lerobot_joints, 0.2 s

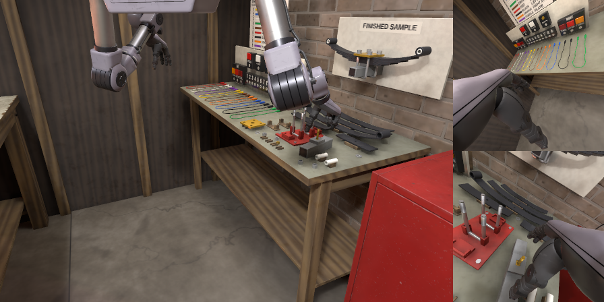R joints -24 21 108 -6 -54 61, 352 -409 961, 9 15 -98, 74 -67 -3, 96, tips 15 -12 123, 26 105 124, 5 105 125, -11 40 66, -27 38 60. L joints 1 9 129 7 -93 6, 440 298 1143, 0 0 -100, -100 0 0, 96, tips 15 12 123, 26 -105 124, 5 -106 125, -16 -106 122, -40 -102 103. Torso joints 758. Base. Camera -770 -445 1353, 86 31 -41, 34 -94 -1
{"right_j1.pos": -24.4, "right_j2.pos": 21.1, "right_j3.pos": 108.2, "right_j4.pos": -5.7, "right_j5.pos": -54.1, "right_j6.pos": 61.5, "right_grip.pos": 100, "right_thumb_x.pos": 15.5, "right_thumb_y.pos": -12.2, "right_thumb_z.pos": 122.6, "right_index_x.pos": 25.9, "right_index_y.pos": 105.5, "right_index_z.pos": 124.3, "right_middle_x.pos": 5.0, "right_middle_y.pos": 105.5, "right_middle_z.pos": 125.1, "right_ring_x.pos": -11.3, "right_ring_y.pos": 40.0, "right_ring_z.pos": 65.9, "right_little_x.pos": -27.0, "right_little_y.pos": 37.6, "right_little_z.pos": 59.5, "left_j1.pos": 0.6, "left_j2.pos": 9.2, "left_j3.pos": 129.4, "left_j4.pos": 7.4, "left_j5.pos": -92.6, "left_j6.pos": 5.8, "left_grip.pos": 100, "left_thumb_x.pos": 15.0, "left_thumb_y.pos": 12.0, "left_thumb_z.pos": 123.1, "left_index_x.pos": 25.9, "left_index_y.pos": -105.4, "left_index_z.pos": 124.4, "left_middle_x.pos": 5.0, "left_middle_y.pos": -106.2, "left_middle_z.pos": 125.3, "left_ring_x.pos": -16.1, "left_ring_y.pos": -106.3, "left_ring_z.pos": 121.7, "left_little_x.pos": -39.7, "left_little_y.pos": -102.0, "left_little_z.pos": 103.2, "t1.pos": 757.7, "forward.pos": 0.0, "left.pos": 0.0, "turn_left.pos": 0.0}

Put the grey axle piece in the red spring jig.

{"right_j1.pos": -25.7, "right_j2.pos": 24.0, "right_j3.pos": 108.5, "right_j4.pos": -0.6, "right_j5.pos": -50.0, "right_j6.pos": 53.6, "right_grip.pos": 100, "right_thumb_x.pos": 15.5, "right_thumb_y.pos": -9.3, "right_thumb_z.pos": 123.8, "right_index_x.pos": 25.9, "right_index_y.pos": 102.7, "right_index_z.pos": 125.4, "right_middle_x.pos": 5.0, "right_middle_y.pos": 102.8, "right_middle_z.pos": 125.4, "right_ring_x.pos": -11.4, "right_ring_y.pos": 40.0, "right_ring_z.pos": 66.0, "right_little_x.pos": -27.2, "right_little_y.pos": 38.0, "right_little_z.pos": 58.9, "left_j1.pos": 0.6, "left_j2.pos": 9.1, "left_j3.pos": 129.4, "left_j4.pos": 7.3, "left_j5.pos": -92.6, "left_j6.pos": 5.8, "left_grip.pos": 100, "left_thumb_x.pos": 15.0, "left_thumb_y.pos": 12.0, "left_thumb_z.pos": 123.1, "left_index_x.pos": 25.9, "left_index_y.pos": -105.4, "left_index_z.pos": 124.4, "left_middle_x.pos": 5.0, "left_middle_y.pos": -106.2, "left_middle_z.pos": 125.3, "left_ring_x.pos": -16.1, "left_ring_y.pos": -106.3, "left_ring_z.pos": 121.7, "left_little_x.pos": -39.7, "left_little_y.pos": -102.0, "left_little_z.pos": 103.2, "t1.pos": 757.7, "forward.pos": 0.0, "left.pos": 0.0, "turn_left.pos": 0.0}
